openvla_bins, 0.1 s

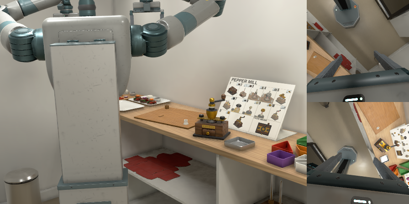R -28 -317 1765, 3 98 22, 100 -5 6, 128. L -432 -288 1863, 4 98 22, -100 5 -6, 128. Base. Camera 607, -3 -97 -22

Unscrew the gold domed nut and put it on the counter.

128 128 128 128 128 128 255 128 128 128 128 128 128 255 145 132 115
